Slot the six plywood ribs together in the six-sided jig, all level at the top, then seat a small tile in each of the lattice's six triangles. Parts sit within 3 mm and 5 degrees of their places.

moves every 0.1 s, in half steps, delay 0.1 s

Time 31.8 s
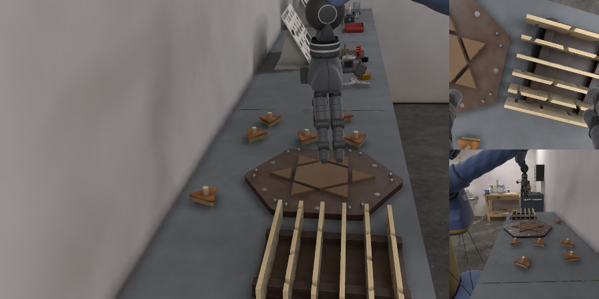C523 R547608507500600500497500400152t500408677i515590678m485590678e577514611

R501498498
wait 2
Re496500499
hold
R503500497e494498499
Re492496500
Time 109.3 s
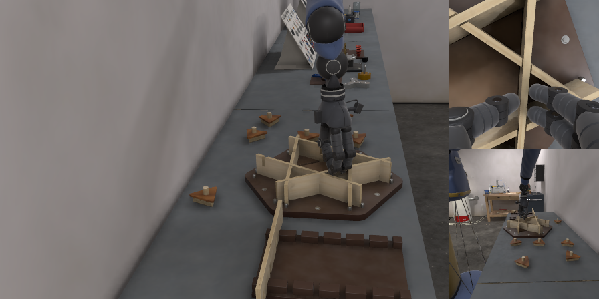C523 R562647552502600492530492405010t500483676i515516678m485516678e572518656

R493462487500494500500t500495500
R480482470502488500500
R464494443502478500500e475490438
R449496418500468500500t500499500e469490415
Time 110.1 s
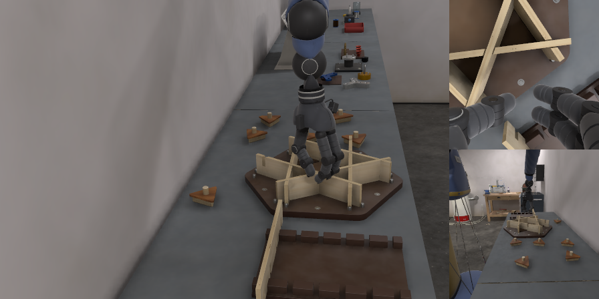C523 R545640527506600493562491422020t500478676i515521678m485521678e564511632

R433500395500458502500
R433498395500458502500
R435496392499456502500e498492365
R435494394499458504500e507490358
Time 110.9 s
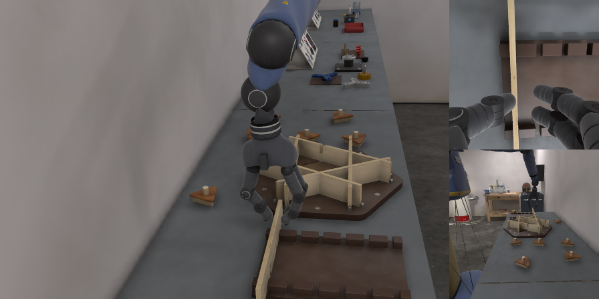C523 R517641482509600498596491474020t500478676i515521678m485521678e564510568

R488522482499492504500
R495518497
R501510504
hold
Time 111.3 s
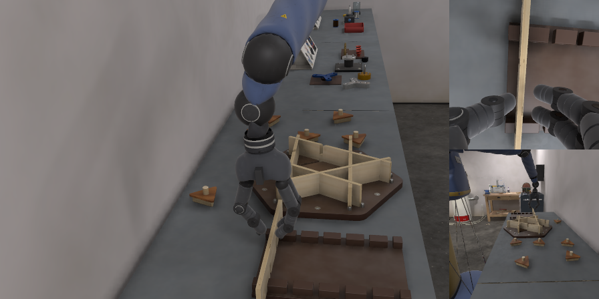C523 R515645480507600498597492478020t500478676i515521678m485521678e565513564

R504498501500500500500
hold
hold
hold
hold
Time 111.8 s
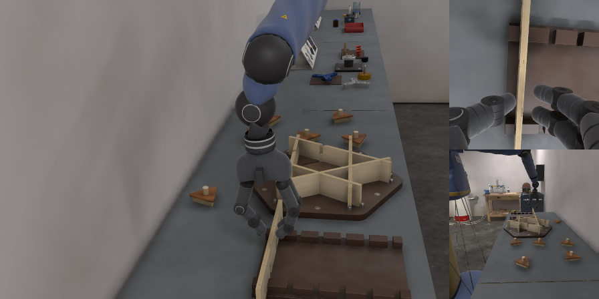C523 R515645480507600498597492478020t500478676i515521678m485521678e565513564

R502498501
R503498503
R503498503
hold
hold
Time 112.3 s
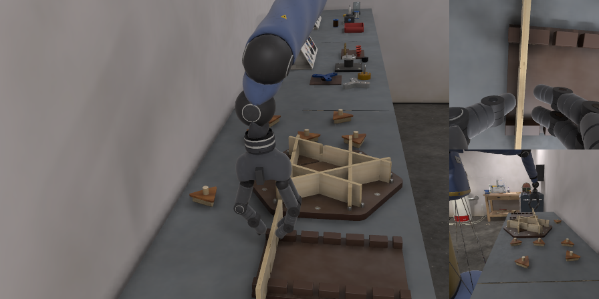C523 R515645480507600498597492478020t500478676i515521678m485521678e565513565

R502502500
R502510500
R500522500
R500530500
R500526500
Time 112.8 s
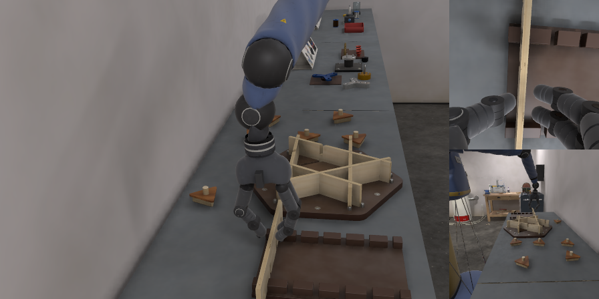C523 R515649481508600498597492478020t500478676i515521678m485521678e566517563

R500514500499500502500
hold
R504500501
hold
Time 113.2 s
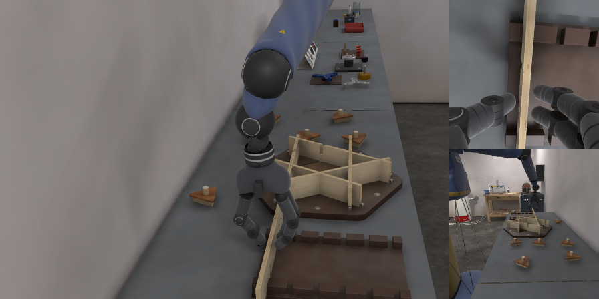C523 R514652480507600498597493478020t500478676i515521678m485521678e565518564

Rt500504500i500496500m500497500
Rm500496500
Rt500504500i500495500
Rt500504500i500495500m500496500
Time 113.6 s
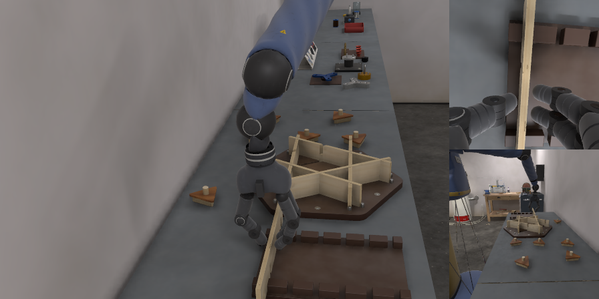C523 R514652481507600498597493478015t500481676i515518678m485518678e565518564

Rt500504500i500495500m500496500
Rt500504500i500495500m500496500
Rt500504500i500495500m500496500
Rt500499500i500500499m500496500
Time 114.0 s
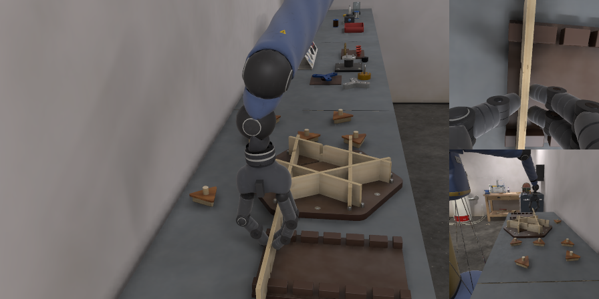C523 R514652481507600498597493478007t500485677i515514678m485514678e565518564

Rt500501499i500499499m500499500
Rt500510496i500492497m500494498
Rt500520491i500485494m500488494
Rt500525488i500481492m500482492
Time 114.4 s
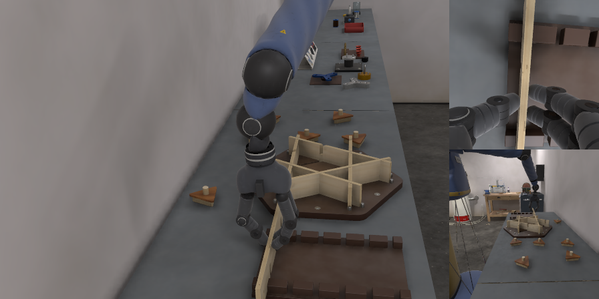C523 R514652481507600498597493478006t500485676i515513678m485513678e565518564

hold
R502494500i500481492m500482492
R502488500
R502478500
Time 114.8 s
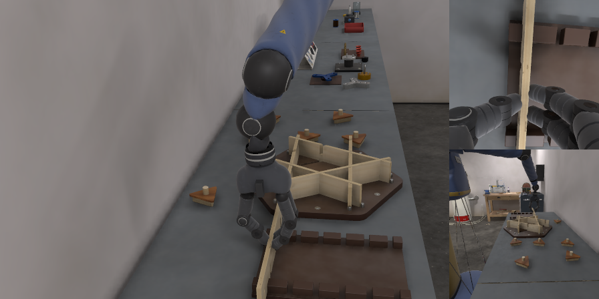C523 R514652481507600498597493478003t500487676i515512678m485512678e565518564

R502452500
R502426500
R502410500e501442504
R504410501
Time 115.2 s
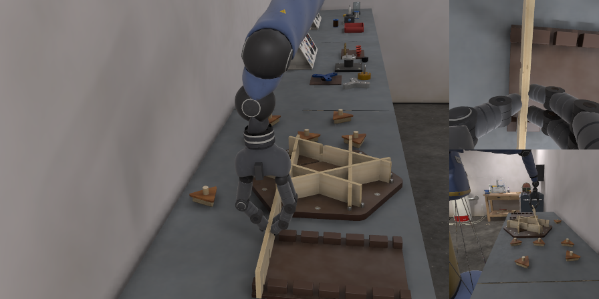C523 R514638480506600498597493478003t500487676i515512678m485512678e565508567

R504428507501502498500
R506454517501504498500
R513480538500510498500
R524492564500518500500
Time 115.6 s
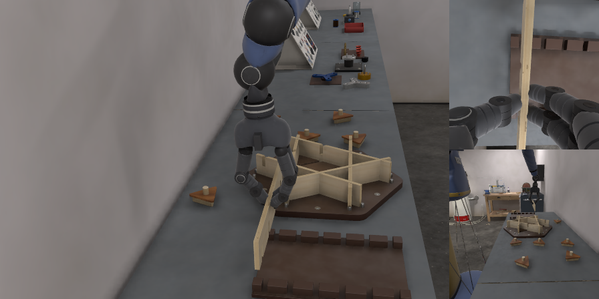C523 R516627485507600498596493474003t500487676i515512678m485512678e564500574

R533498593500526500500
R541496609500530498500e488500628
R541496618500532498500e495498631
R540496616500532498500
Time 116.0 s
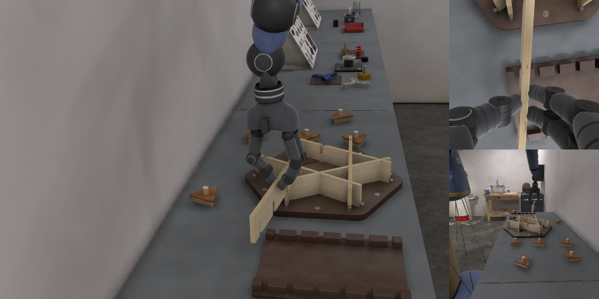C523 R522627504506600496590493457003t500487676i515512678m485512678e562500594

R542498615501532498500
R542498615501532498500
R542498615500532498500e520508627
R540496616500532498500e527502621
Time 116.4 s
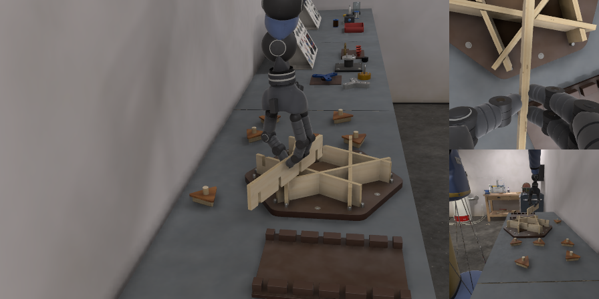C523 R531627529505600495577493437003t500487676i515512678m485512678e563500623

R540498616501532498500e532504616
R542500613501532498500e538506614
R541496611501532498500
R542498613501532498500
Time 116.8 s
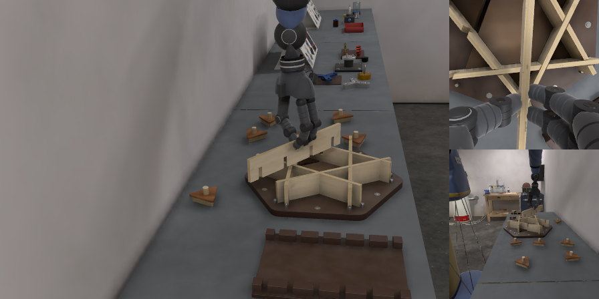C523 R539627555503600493559493420003t500487676i515512678m485512678e571500650

R542498613500532498500
R539498612500530500500e560506605
R536498596502526500500e556500589
R528498575501522498500e548504571
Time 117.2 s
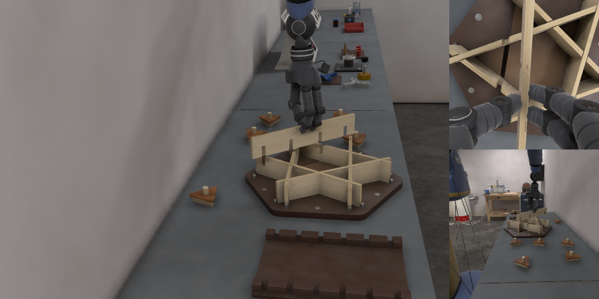C523 R548627580502600492539492408003t500487676i515512678m485512678e583501676

R520510549501516498500e528512541
R510520524
R506526507502502500500
R504520499
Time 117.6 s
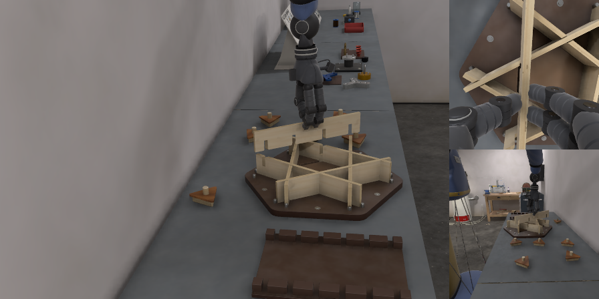C523 R551631589502600492530492405003t500487676i515512678m485512678e590503686

hold
R501498498
hold
hold
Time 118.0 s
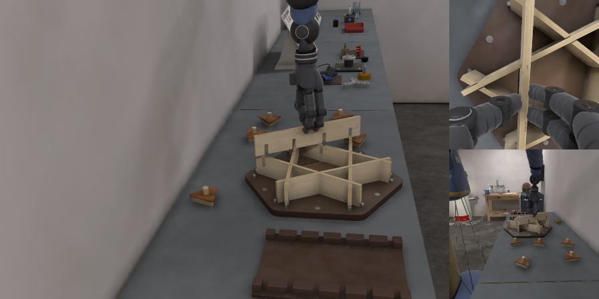C523 R551633589502600493530492405003t500487676i515512678m485512678e590505686

hold
hold
R501496496
hold
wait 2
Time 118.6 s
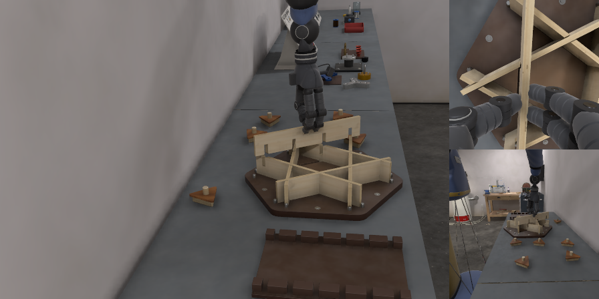C523 R551633589502600493530493405003t500487676i515512678m485512678e589505685

R501498498
R501500498500502500500
R501504498
R502506500500502500500t500522489m500481491
R502508500
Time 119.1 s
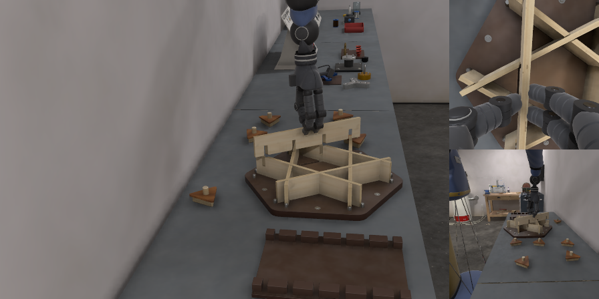C523 R551634589502600493529492404003t500487676i515512678m485512678e589506685

R502510500
R504518499
R503526497
R501522498
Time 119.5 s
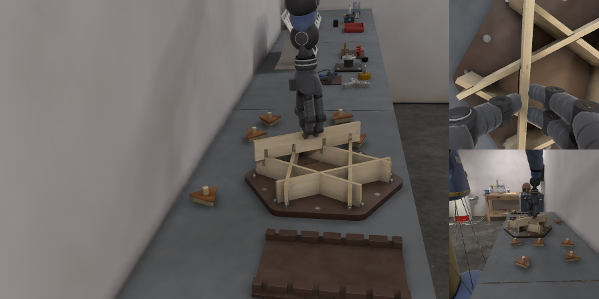C523 R551638589502600493528492404003t500487676i515512678m485512677e589508685

R501514498498500500500
R503510497
R504510499
R501512498
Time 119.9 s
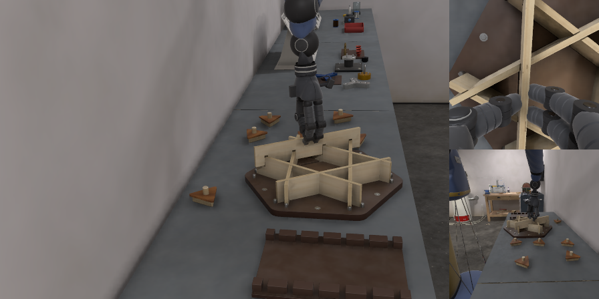C523 R551642589502600492528491404003t500487676i515512678m485512677e589511685

R501514498
R501516498
R501516498
R501516498
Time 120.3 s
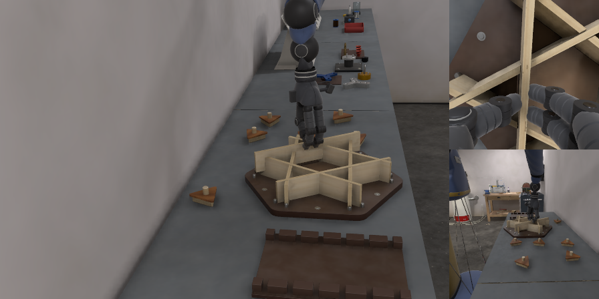C523 R551646589503600492528492404003t500487676i515512678m485512677e589513685

R501516498e495506497
R503512497
R503508497
R501504498
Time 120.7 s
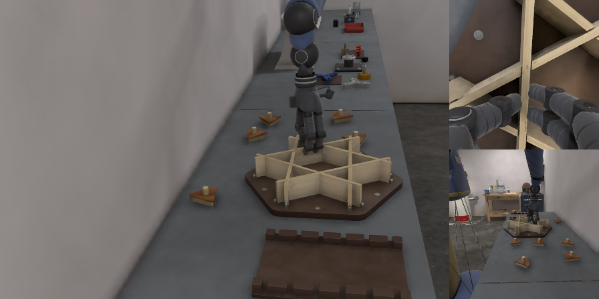C523 R551649589503600492528492404003t500487676i515512678m485512677e588515684

R501502498
hold
hold
R501498498
hold
hold
hold
R501496498
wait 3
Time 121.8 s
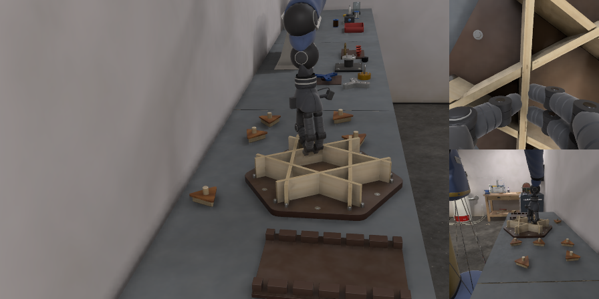C523 R551650589502600492528492404006t500485676i515513678m485514678e588515684

R501498498t500516493i500487495m500486494
Rt500505498i500496498m500496498
Rt500499500i500501500m500501500
Rt500498500i500502500m500502500
Rt500497500i500503500m500503500
Rt500496500i500505500m500504500
Rt500493500i500507500m500506500
Rt500495500
Ri500503500
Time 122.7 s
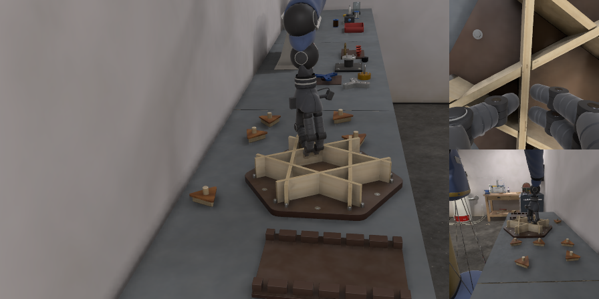C523 R551650589502600492528491404017t500480676i515519678m485519678e588515684

hold
R502496500
R504490499
R503480497
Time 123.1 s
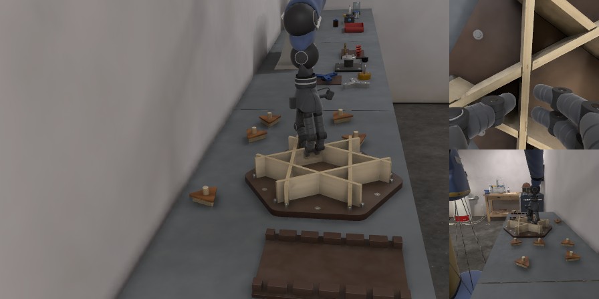C523 R551650589502600492528491404020t500478676i515521678m485521678e588515684

R501460498
R501442498
R502440500
R503452503e508472508
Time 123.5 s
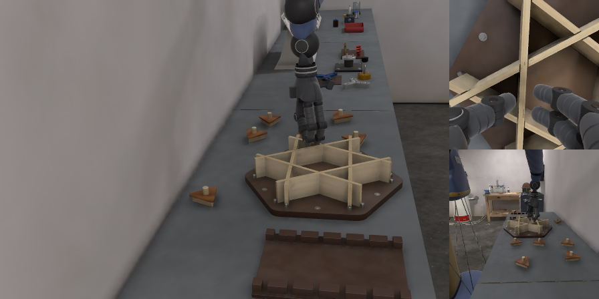C523 R551641589502600492528491404020t500478676i515521678m485521678e589511685

R504472517502504500500e511482512
R505488536502506500500e524496531
R510496566500510500500e543498551
R514498591500514500500
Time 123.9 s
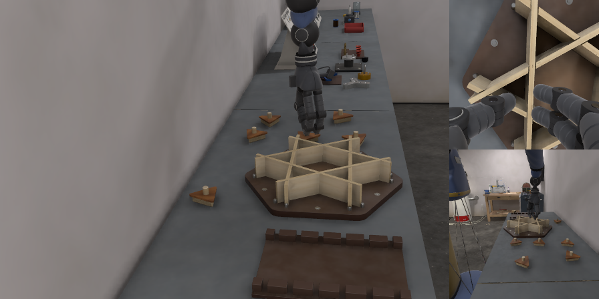C523 R552636598502600492524492403020t500478676i515521678m485521678e595507693

R514496608500516500500
R516498616500518500500
R516498616502518500500e581502573
R515500614502516500500e579496565
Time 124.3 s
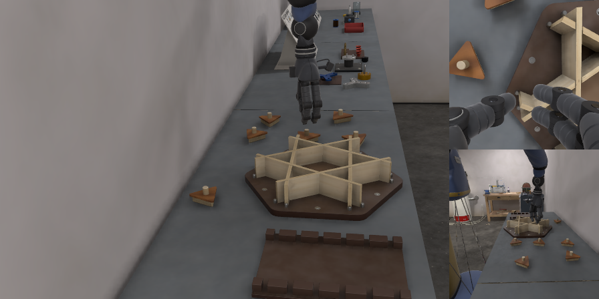C523 R555636620501600492513491401020t500478676i515521678m485521678e608507706

R513502606502516500500
R516512593502514500500
R512530567502510500500
R506546542502506500500
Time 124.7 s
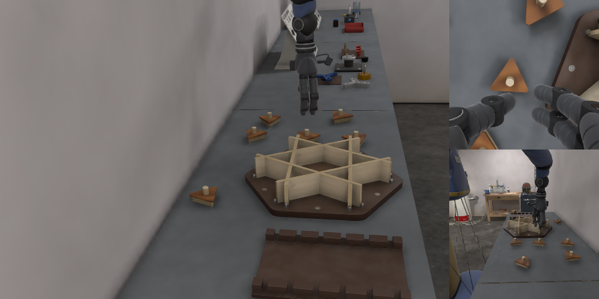C523 R557638642500600492502492400020t500478676i515521678m485521678e624508718

R502554516502504501500
R501552504500502502500e495522497
R502534500
R504516499
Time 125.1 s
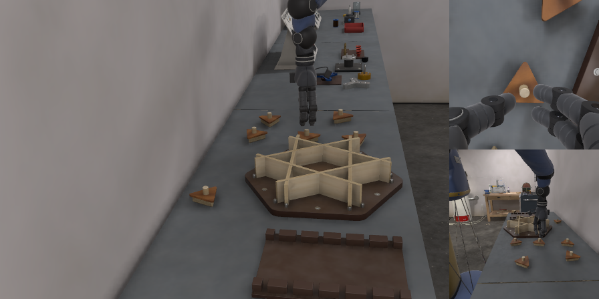C523 R557650646500600492499492400020t500478676i515521678m485521678e626513719

R503504497
hold
hold
hold
R501502498
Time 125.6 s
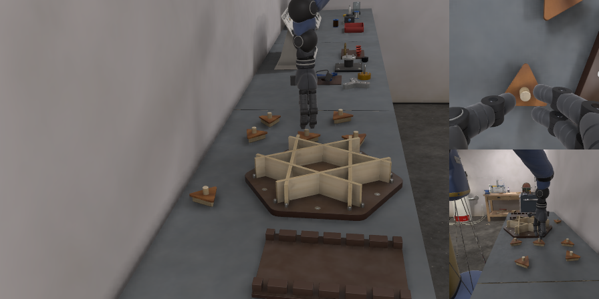C523 R558652646500600492499492400020t500478676i515521678m485521678e626514719

R501508498
R501518498
R501524498
R501522498
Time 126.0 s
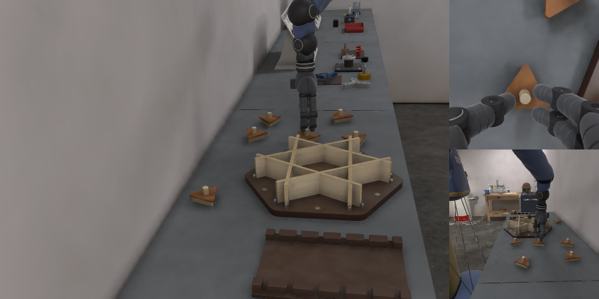C523 R558655645500600492500492400020t500478676i515521678m485521678e625515719

R501512498
R501504498
hold
hold
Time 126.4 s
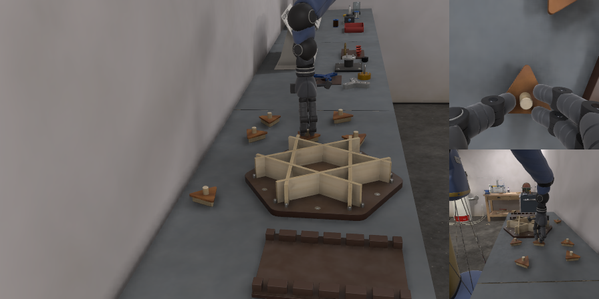C523 R558658645500600492499492400020t500478676i515521678m485521678e624517718

Rt500504500i500496500m500496500
Ri500495500
Rt500504500i500495500m500496500
Rt500504500i500495500m500496500
Rt500504500i500495500m500496500
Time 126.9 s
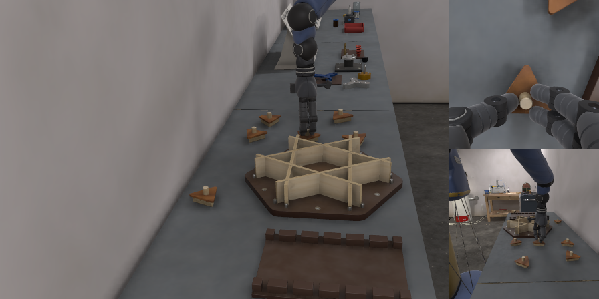C523 R557658645500600492499492400012t500482676i515516678m485517678e624517718

Rt500504500i500495500m500496500
Rt500505500i500495500m500495500
Rt500499500i500494500m500495500
Rt500501500i500499500m500499500
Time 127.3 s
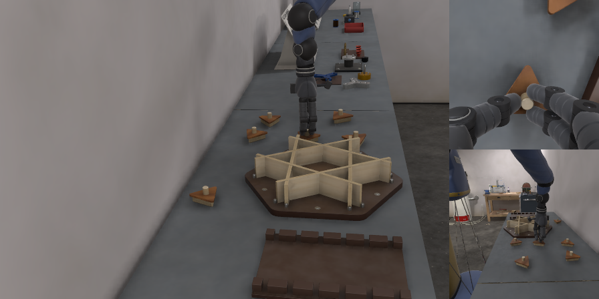C523 R558658645500600492499492400005t500485677i515512679m485513678e624517718

Rt500503499i500498499m500499499
hold
Rt500505498i500497498m500498499
hold
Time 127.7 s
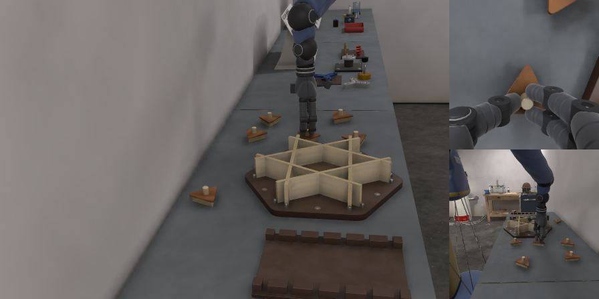C523 R558658645500600492499492400004t500486677i515511679m485513678e624517718

R501494498i500497499
R503488497t500503499
R503478497
R501452498
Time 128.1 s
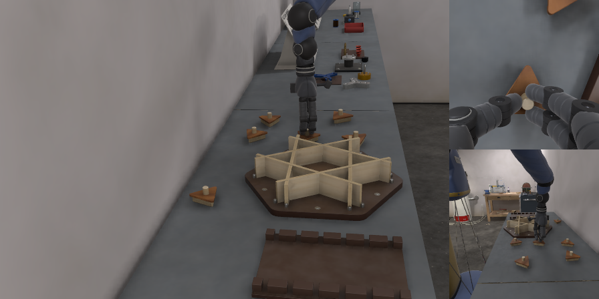C523 R558657645500600492499492400003t500486676i515511678m485513678e624517718

R501428496502500500500e510468506
R500412490
R498410476
R492426450500504498500e478466485
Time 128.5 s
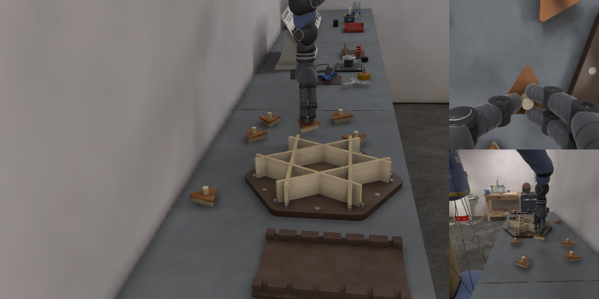C523 R557644645499600493500493400003t500486677i515511678m485513678e627511720

R486446423500506498500
R481470396501506498500
R477490380502506500500e414500434
R476496374500508500500e416500432
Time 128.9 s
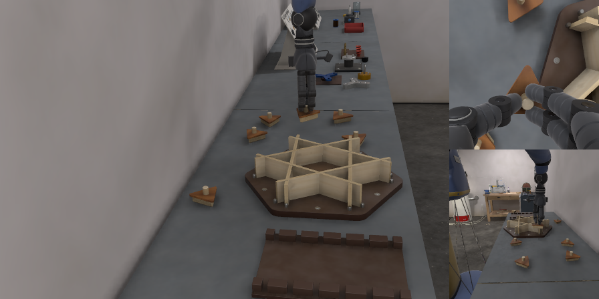C523 R554632626500600493495493400003t500486677i515511678m485513678e612506709

R479496378498508500500e421506427
R481494379498508500500e424506426
R483498379500508500500e425512421
R481496377500508500500e426510413
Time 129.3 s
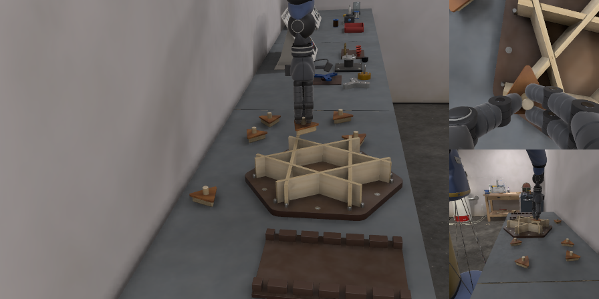C523 R549632600499600493489493401003t500486677i515511678m485513678e594506691

R481498377500508500500e431512412
R478496376499508502500e437510410
R479500378499508502500e441512407
R479494386498508500500e449508407
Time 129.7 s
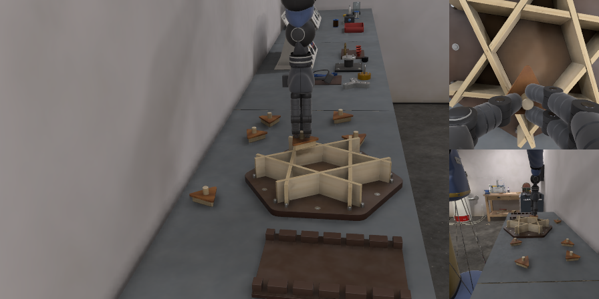C523 R544633576499600493484493402003t500486677i515511678m485513678e582508675

R484498399500506500500
R490506426500504502500
R491506453499504502500
R497516478
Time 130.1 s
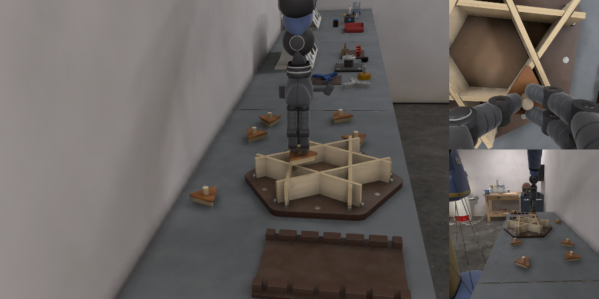C523 R540633554498600494479493403003t500486677i515511678m485513678e572510655

R500516492
R504510499
hold
R501496498
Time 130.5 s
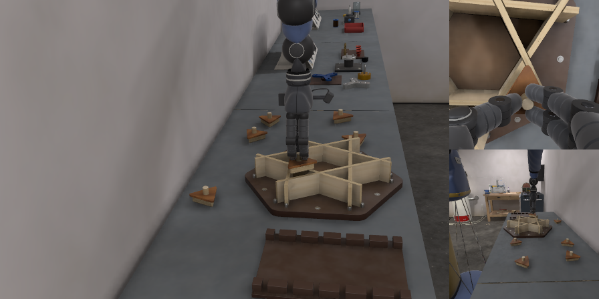C523 R540636552498600493478493403003t500486677i515511678m485513678e571512655

hold
R501498498
hold
R501502498
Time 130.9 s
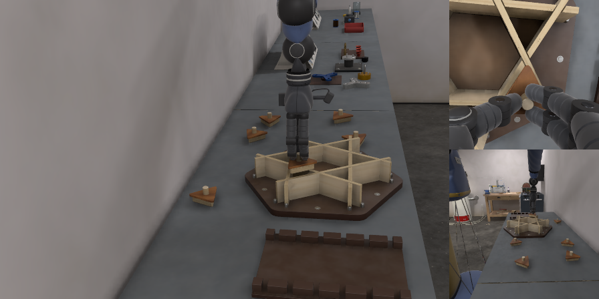C523 R539636552498600493478492403003t500486677i515511678m485513678e571512654

R501504498
R501506498498500500500
R501504498
R501502498
